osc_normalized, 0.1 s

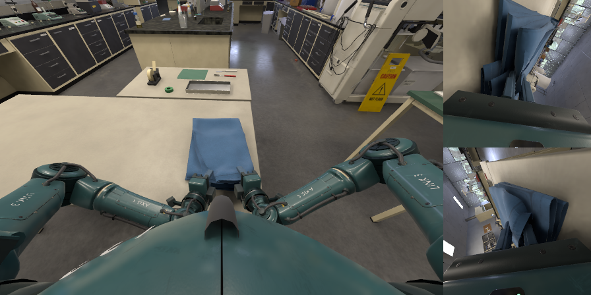R 402 -67 69, 90 21 -39, -39 -2 -92, 21. L 394 43 67, 90 -24 -37, 38 3 92, 9. Base. Head 0 48. Camera 108 0 533, 67 0 -74, 0 -100 0

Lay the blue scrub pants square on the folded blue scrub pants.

[-0.004, -0.038, 0.000, 0.000, 0.000, 0.000, 0.61, -0.004, 0.000, 0.000, 0.000, 0.000, 0.000, 0.90, 0.000, 0.000, 0.000, 0.000, 0.000]
